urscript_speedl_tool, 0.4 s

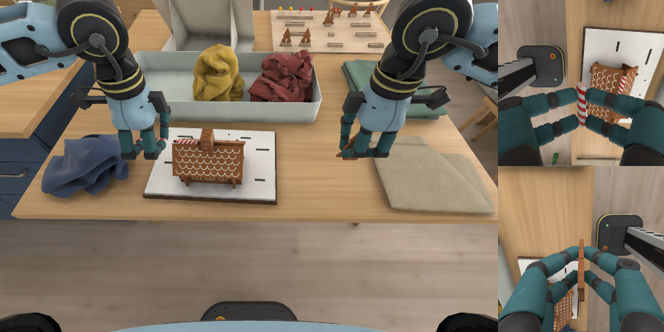R 199 335 274, 1 100 0, 0 0 -100, 0, tips 19 -7 131, 19 9 130, -19 9 130, -19 -7 131. L -180 346 288, 0 100 0, 0 0 100, 5, tips 19 11 109, 19 -10 109, -19 -10 109, -19 12 109. Base. Head 0 55. Camera 579, 0 82 57, 100 0 0

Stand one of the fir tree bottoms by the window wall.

speedl(in_tool([0.003, -0.002, 0.001, 0.00, 0.00, 0.00]), a=5) # right
rq_move(255) # right
set_thumb([0.000, 0.000, 0.000]) # right
set_index([0.000, 0.000, 0.000]) # right
set_middle([0.000, 0.000, 0.000]) # right
set_ring([0.000, 0.000, 0.000]) # right
speedl(in_tool([-0.178, 0.114, 0.085, 0.00, 0.01, 0.07]), a=5) # left
rq_move(255) # left
set_thumb([0.000, 0.000, 0.000]) # left
set_index([0.000, 0.000, 0.000]) # left
set_middle([0.000, 0.000, 0.000]) # left
set_ring([0.000, 0.000, 0.000]) # left
set_base([0.000, 0.000, 0.000])
set_head([0.00, 0.00])
